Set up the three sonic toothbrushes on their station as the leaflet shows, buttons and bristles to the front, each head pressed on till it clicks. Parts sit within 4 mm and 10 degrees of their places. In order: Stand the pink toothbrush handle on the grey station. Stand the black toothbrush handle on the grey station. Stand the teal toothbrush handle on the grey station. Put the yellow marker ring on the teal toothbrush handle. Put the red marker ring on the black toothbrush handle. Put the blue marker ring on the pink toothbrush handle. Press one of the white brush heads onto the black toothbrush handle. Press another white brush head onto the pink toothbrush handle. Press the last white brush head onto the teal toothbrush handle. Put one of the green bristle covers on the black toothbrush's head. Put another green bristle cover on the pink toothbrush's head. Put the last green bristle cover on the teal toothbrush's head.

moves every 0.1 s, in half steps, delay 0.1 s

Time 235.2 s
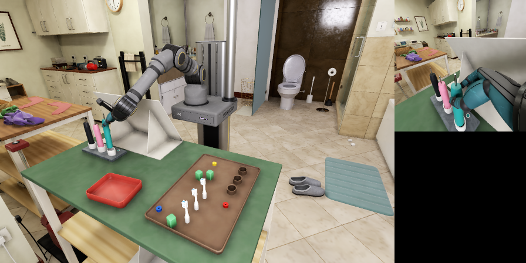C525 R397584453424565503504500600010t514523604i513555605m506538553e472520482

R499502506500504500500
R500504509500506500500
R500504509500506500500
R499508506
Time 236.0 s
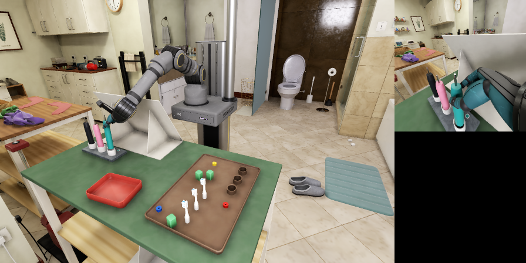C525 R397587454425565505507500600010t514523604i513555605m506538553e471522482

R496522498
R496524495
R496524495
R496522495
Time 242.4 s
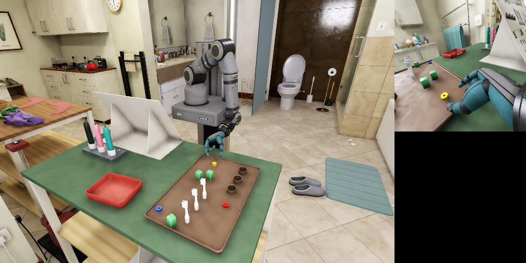C525 R513618439501559419400500499026t512512604i513566605m506536562e526517491

hold
R497500501
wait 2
R498504492t500505500i500495500
R497508480
R498518462t500505500
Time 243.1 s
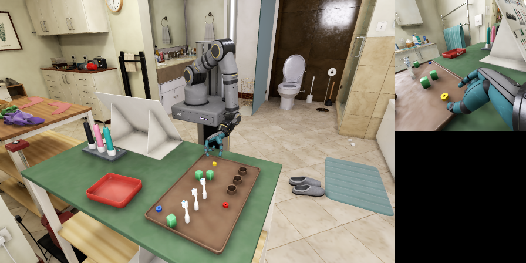C525 R513618439501559419400500499024t512514604i513564605m506536562e526517491

R498522449i500498500
R498522453t501508499i501492499m500500499
R498514465t500501500i500499500m500500501
Rt501507499i501493499m500500499
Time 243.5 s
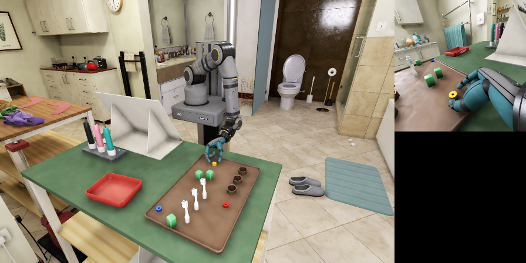C525 R513622432501559419400500499017t513518604i513560605m506536562e526521488

R499502493t499497501i499503501m499500501
hold
hold
Rt500498500
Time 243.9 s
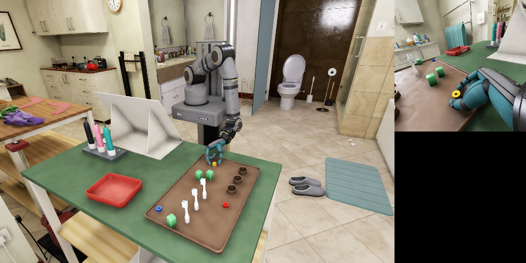C525 R513623430501559419400500499016t513519605i513560606m505536562e525522487

hold
Rt500507500i500494500
R498502499t500506500
R498504499t500506500i500493500
Rt500505500i501493500
Rt499505500i500493500
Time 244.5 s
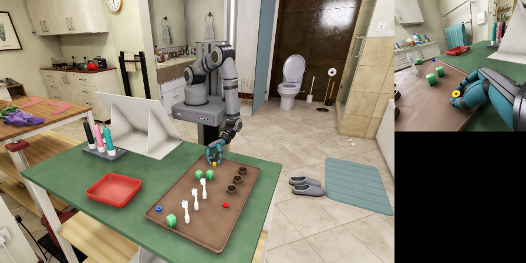C525 R513623430501559419400500499010t513523605i513555606m505536562e526522487

Rt499505500i500492500
Rt499503499i500495499
Rt500507498i501492497m500500499
Rt500511496i502488495m501500497
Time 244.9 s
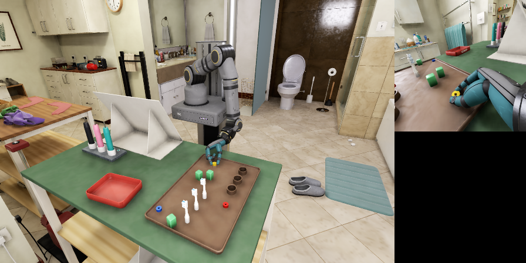C525 R513623430501558419400500499006t513525605i513552607m505536562e526522487

Rt500513496i502488495
Rt500514496i502487496
Rt500507498m500500497
hold
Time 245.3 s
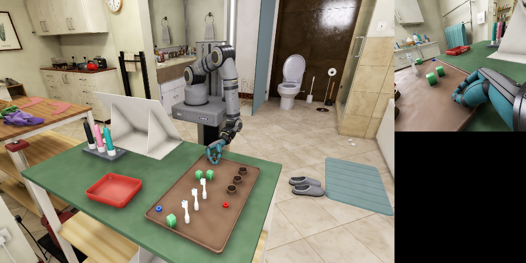C525 R513623430501559419400500499000t514533603i515543603m506536560e526523487

Rm500500497
Rt500506498i501494498m500500497
hold
Rm500500498
Ri501494497m500500498
